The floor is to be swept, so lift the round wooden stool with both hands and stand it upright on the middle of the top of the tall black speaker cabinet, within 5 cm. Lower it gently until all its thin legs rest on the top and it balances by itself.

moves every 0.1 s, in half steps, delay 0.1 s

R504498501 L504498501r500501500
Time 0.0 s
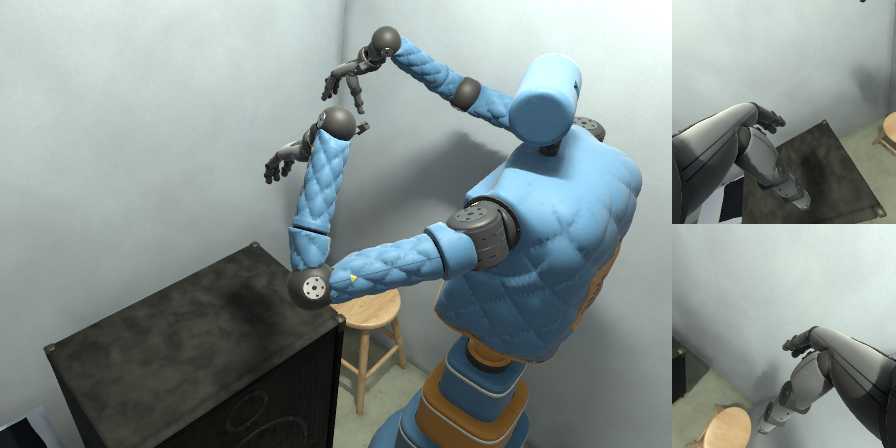C540 R511684595500600500424500565096t517487622i529606624m506607625r482607621e594676599 L485684497500600500576500435096t517513622i529394623m506393625r482393621e495692428

R500498492498494500500t500505502i499494501m500494500r501494500 L505504507502504500500t500495502i499506501m500506500r501506500e502504492
R494500478492484498500t500511502i499489501m500488500r501488500e500488500 L506516520506510499500t500489502i499511501m500512500r501512500e506502481
R488504463486474497500i499489501m500488500r501489500e502480500 L509530533510518500500i499511501m500512500r501512500e511504468
R481506453482464498500t500506500i500495500m500495500r500496500e497486495 L511540545516524501500t500494500i500505500m500505500r500505500e515512468
R476508448479460502500t500503500i500496500m500495500r500496500e489500485 L511550555518526500500t500497500i500504500m500505500r500504500e513528476
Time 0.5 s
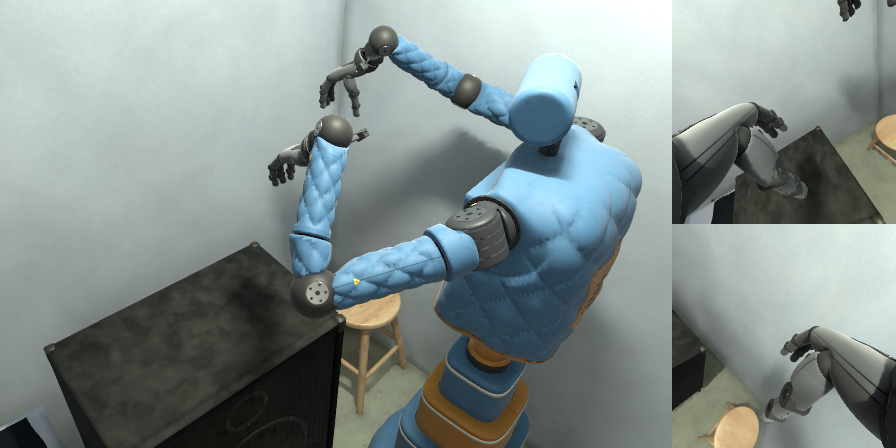C540 R507685587503600491413507549079t517498624i528594625m506595625r483595621e594673599 L487691505501600508567505426080t517502624i528406625m506405625r483406621e497693422

R472510449479460504500t500503500 L510554559521528498500t500497500e514542491
R467512452476460505500t500503500m500499500r500497500 L509556563523528499500t500496500m500502500
R466510456476462509500t500513501i500494501m500497500 L508558567524526501500t500487501i500507501m500503500
R465514462474464515500t500501500i500499500m500499500 L510562570524526501500t500499500i500501500m500501500
R462514467473466519500t500507500i500495500m500497500 L511566574527524500500i500499500
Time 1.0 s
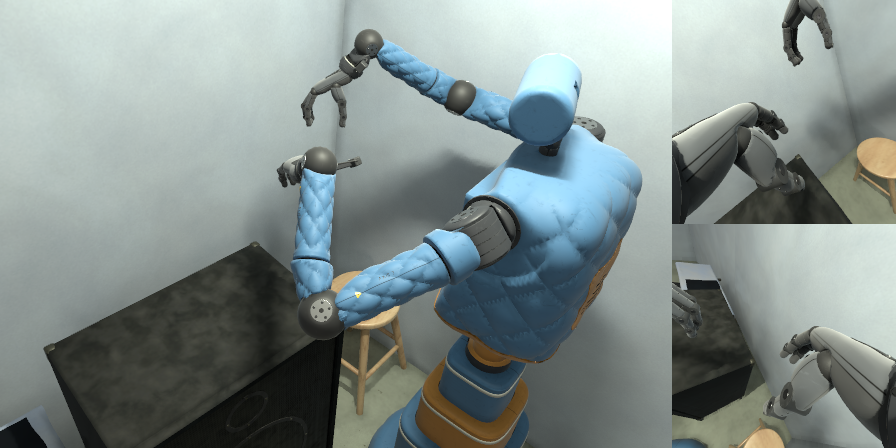C540 R497689574503595470401507511066t517507624i527588625m506591625r483592621e589677592 L489708523506596527546521414065t517493624i527412625m506410625r483408621e501706422

R462516478475470523500t500495499i500503499m500501500e489512483 L512570578527522500500m500499500
R462518488473476529500e495514493 L514572579528518502500
R463518502474482533500e499520496 L516570577528514502500
R467520511478488538500i500501500e502530500 L517570573528512504500
R475518523481494543500e510540510 L516566569527508506500
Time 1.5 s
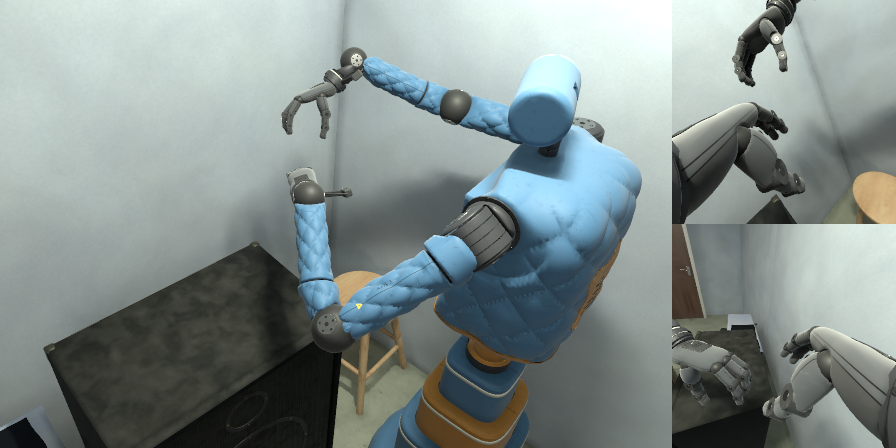C540 R484694571486584448403478490072t517502624i528591624m506591625r483592621e587683590 L492728545512586549531544416072t517498624i528409625m506409625r483408621e509725431

R481520531484500546500e516556512 L520562561525504505500
R490524537487504544500e519566508 L523558554523500507500
R498524540488506545500 L525554546523496507500
R505522546492510545500 L525550538521494508500
R510524547494512546500 L528548533520494510500
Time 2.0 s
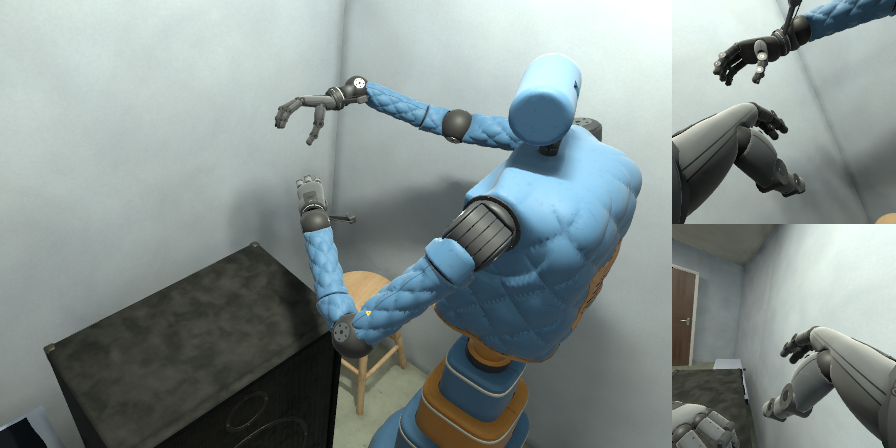C540 R480700582451564441421438498072t517502624i528591625m506591625r483592621e594701593 L497744560507574567528563428072t517498624i528409625m506409625r483408621e520738437

R518524549497514544500 L531544527520492510500
R526526551499514543500 L532542523520490510500
R536526551501516543500 L537542518520490512500
R543530550501516543500 L538542512519488514500
R552530552503518544500 L541542507521488515500
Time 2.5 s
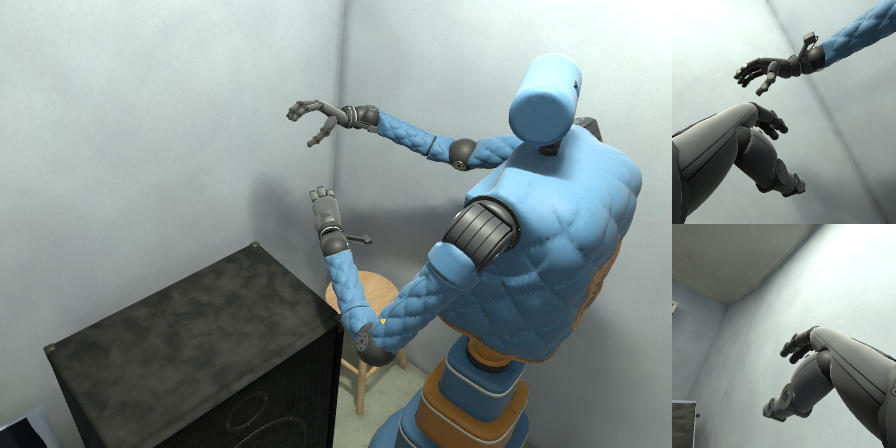C540 R486707597421537450454411507072t517502624i528591625m506591625r483592621e601721588 L505756566493559580526579444072t517498624i528409625m506409625r483408621e534748440

R563532552505520542500 L547544502521488517500
R575534551508520540500 L552544497523486519500
R588536547510520539500 L557544492524486520500
R597536543509520535500e545548481 L561542484523488519500
R600534538508520530500e550544484 L561540480523488519500
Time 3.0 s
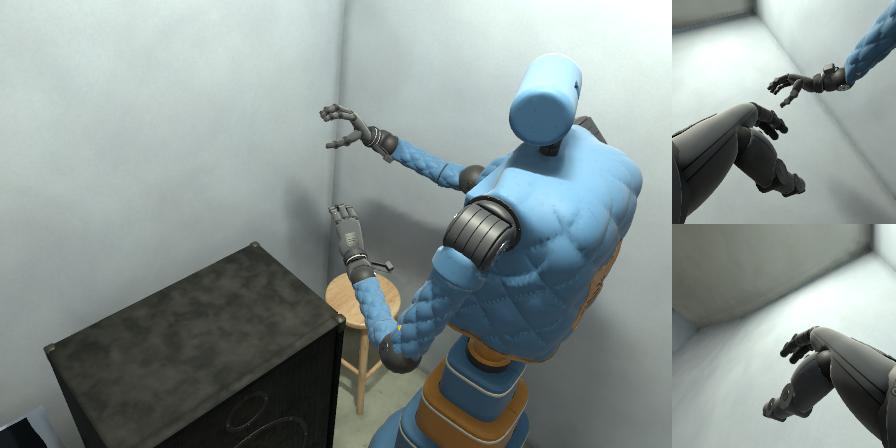C540 R508717612405507470491401506072t517502624i528591625m506591625r483592621e612737580 L519768565474537589516593466072t517498624i528409625m506409625r483408621e547754441

R590528529507516524500e544536485 L553532481519490516500
R572520519507512516500 L540524484514494513500
R543512507504506509500 L525514489509496508500
R516502499
hold
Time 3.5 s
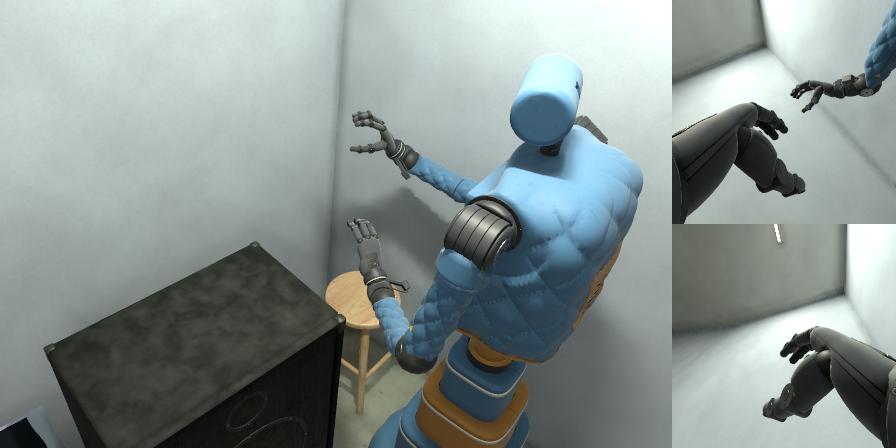C540 R524722617402495480505400501072t517502624i528591625m506591625r483592621e621744576 L528774561465524591508597478072t517498624i528409625m506409625r483408621e554756443

hold
hold
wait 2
R503494497 L500496498
hold
R503496497 L502496498
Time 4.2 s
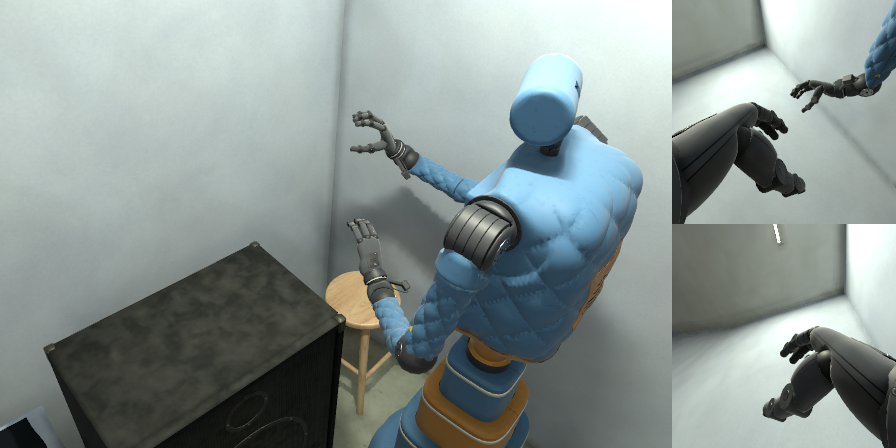C540 R524721617402495480505400501072t517502624i528591625m506591625r483592621e621744576 L528773561465524591508597478072t517498624i528409625m506409625r483408621e553756443

hold
hold
hold
R500502498 L500502498
R500510498e488510491 L500510498e502514502
R502518498e483524486 L502520498e506528501
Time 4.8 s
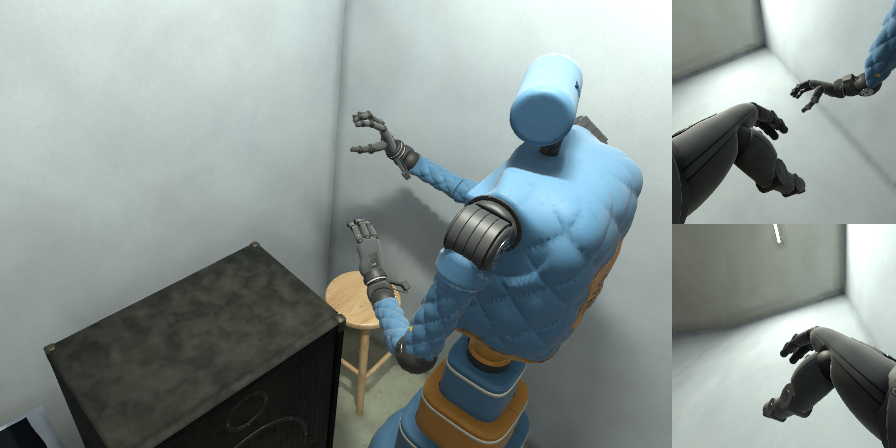C540 R524723617402495480505400501072t517502624i528591625m506591625r483592621e620745575 L528775561465524591508597478072t517498624i528409625m506409625r483408621e554757443

R502528498e484534488 L502530498e508536502
R500536498e486538491 L500536498e507540504
R502544498e485540493 L502544498e507544506
R502548498e487540493 L502548498e507544508
R500544498e489540496 L500544498e505542505
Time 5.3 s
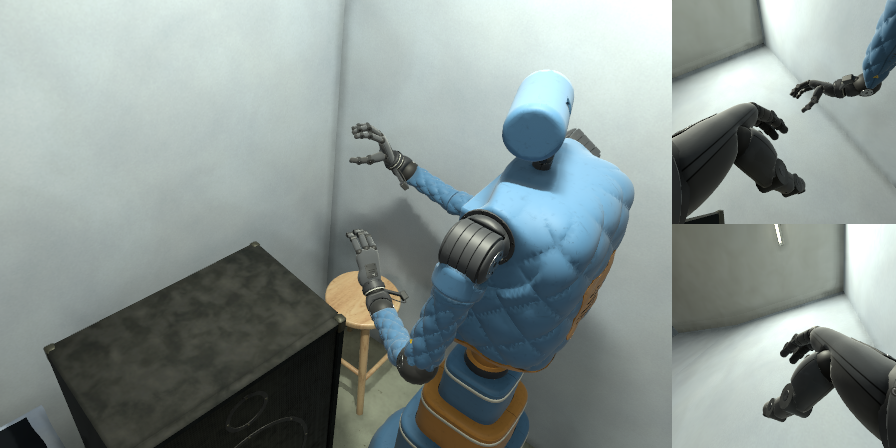C540 R524735617402495480505400501072t517502624i528591625m506591625r483592621e616756572 L528787561465524591508597478072t517498624i528409625m506409625r483408621e556768443

R500538498e491540496 L500540498e503542503
R502536498e493542496 L502538498e503542503
R502538498e493542496 L502538498e502542502
R502536498e493542496 L500536500e502542502
R502536498e492542498 L500536500e502542502
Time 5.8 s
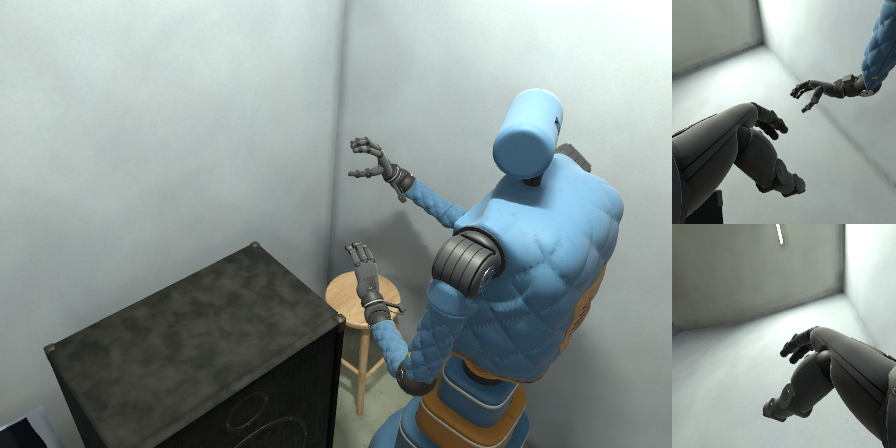C540 R524746617402495480505400501072t517502624i528591625m506591625r483592621e614768571 L528798561465524591508597478072t517498624i528409625m506409625r483408621e557780444

R500540498e492542498 L502540498e502542502
R500538498e492544498 L502538498e502542500
R502538498e494544499 L502538498e502542500
R502536498e495544497 L500536498e500542500
R502536498e493544496 L500538498500500498500e500542502
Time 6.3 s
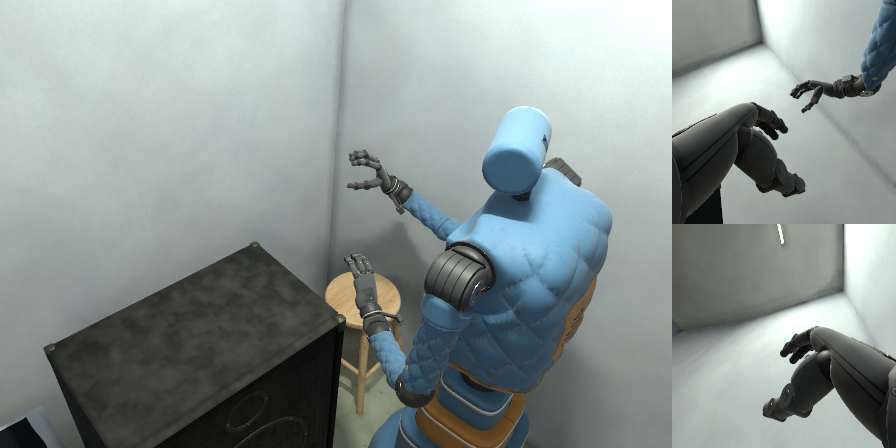C540 R524758617402495480505400501072t517502624i528591625m506591625r483592621e613781570 L528810561465524591508597478072t517498624i528409625m506409625r483408621e558792443

R500540498e492544498 L502540498e502542502
R500540498e492544498 L502538500e502542502
R502536498e493544496 L500536500e500542502
R502538498e495544497 L500538498e500542502
R502540498e494544499 L502540498e502540502
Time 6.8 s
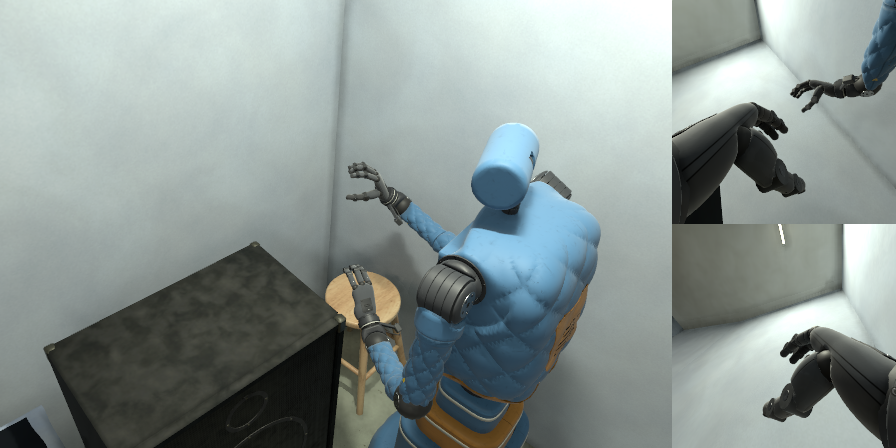C540 R523770617402495480505400501072t517502624i528591625m506591625r483592621e611794568 L528822561466524591509597478072t517498624i528409625m506409625r483408621e558803443

R502536498e492544498 L502536498e502540502
R502534498e492544498 L500534500e500540502
R500536498e492544498 L500536498e500540502
R500532498e491544496 L502534498e502540502
R502526498e491544496 L502528498e502540500
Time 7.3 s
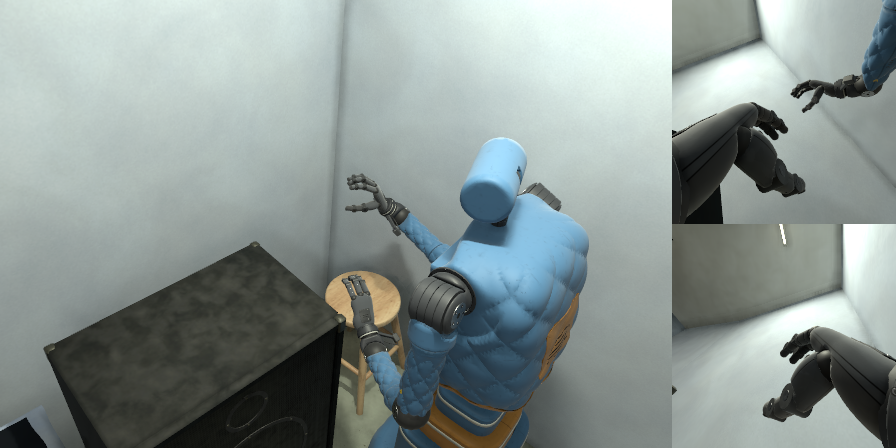C540 R523781617402495480505400501072t517502624i528591625m506591625r483592621e609806567 L528832561466524591509597478072t517498624i528409625m506409625r483408621e559815443

R502518498e493538496 L500518500e502534498
R502508498e492522498 L500510498500500502500e504520501
L502500498502500502500e503506503
L502498498
R502500498
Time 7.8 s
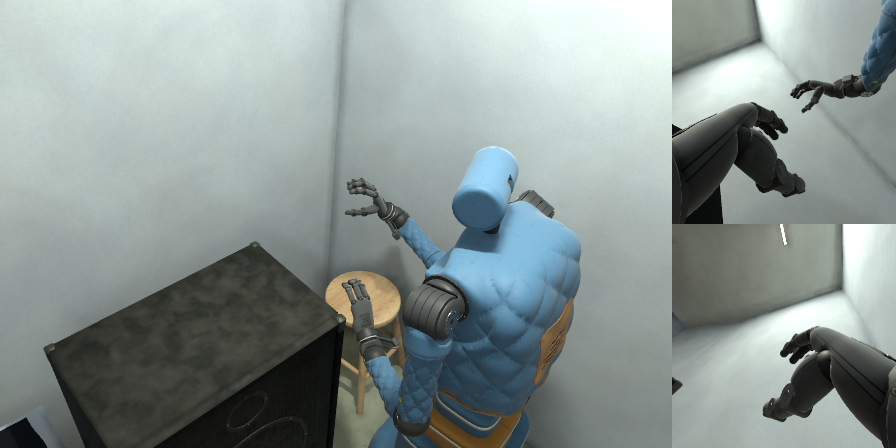C540 R524783617402495480505400501072t517502624i528591625m506591625r483592621e608812566 L528835561465523591508597478072t517498624i528409625m506409625r483408621e560819443

hold
hold
hold
R502506500e505510507 L500506500e502508502
R500516500e514524513 L500516500e502516502
R500526500e517534514 L502526498e502526502
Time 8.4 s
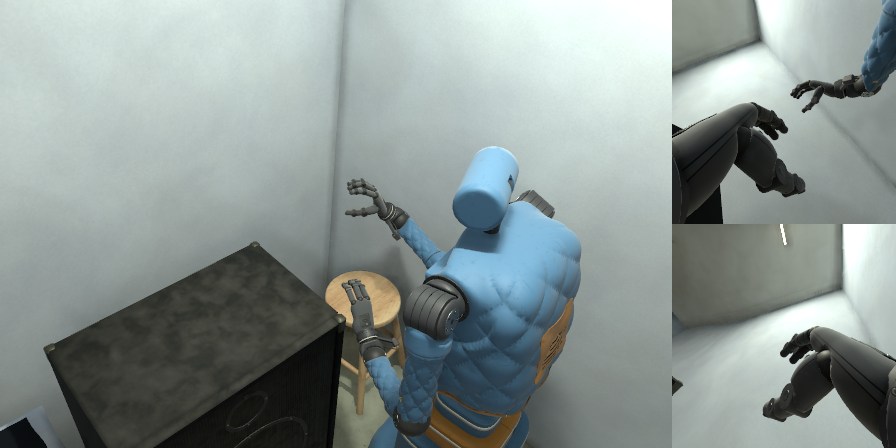C540 R524785617402495480505400501072t517502624i528591625m506591625r483592621e610814567 L528836561465523591508597478072t517498624i528409625m506409625r483408621e560821443

R502532498e516544514 L502532498500500500500e502532502
R502540498e516550514 L500540498e502538502
R500548500e515550515 L500546500e499540506
R500548498500500500500e512548513 L502548500500500498500e499540506
R502544498e510548510 L502544498e497540505
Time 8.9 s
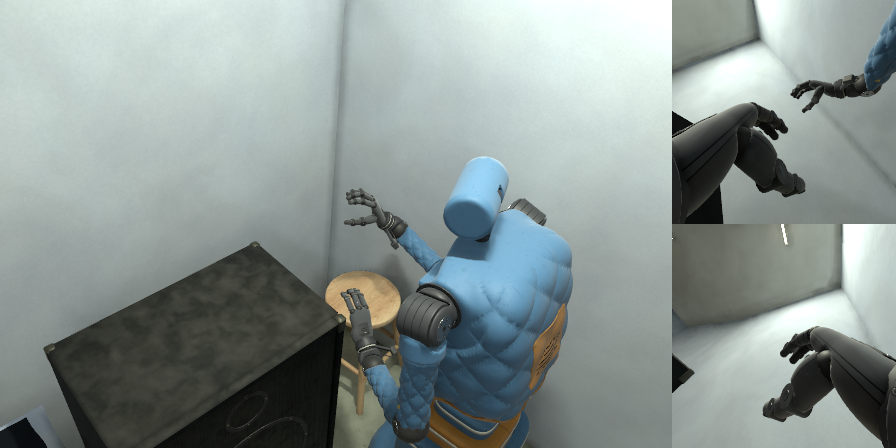C540 R523797617402495480505400501072t517502624i528591625m506591625r483592621e614828571 L528848561465524591509597478072t517498624i528409625m506409625r483408621e561831444

R500540498e508548510 L502540498e497538503
R500534500e506546509 L500536498e498538502
R502536500e506546509 L500536500e498538502
R502538498e508546510 L500538500e497538503
R500538498e508546510 L500536498e498538502
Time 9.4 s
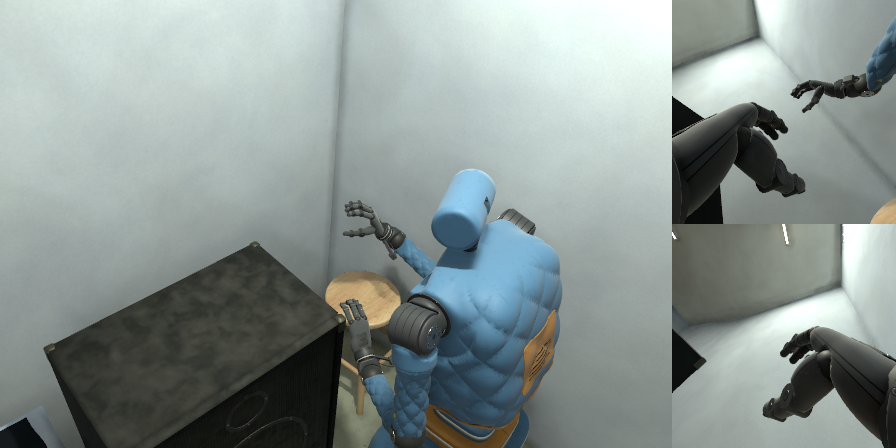C540 R523809617402495480504400501072t517502624i528591625m506591625r483592621e617841573 L528860561466524591509597478072t517498624i528409625m506409625r483408621e560842445

R500538498e508546510 L502538498e498538502
R502538498e508546510 L502538498e498538502
R502538498e506546509 L500538500e497538503
R502536500500500500500e506546509 L500536500e496538501
R500536498e508546512 L500536500e496538501
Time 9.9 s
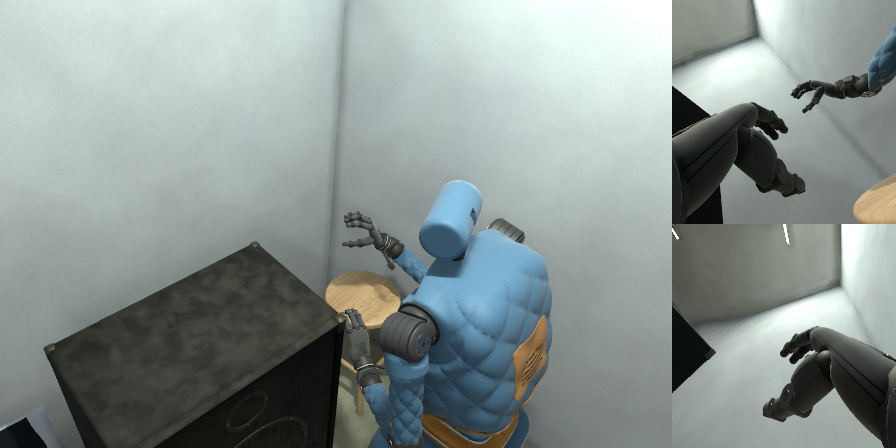C540 R523820617402496480504400501072t517502624i528591625m506591625r483592621e620854575 L528871561466524591509597478072t517498624i528409625m506409625r483408621e560853445

R500536498e508546512 L500538498e496538501
R502538498e504546509 L500538498e497538503
R502538498e501544504 L502540498e497538503
R500538498e497544503 L502538500e495536503
R500536498e497544503 L500536500e495536503
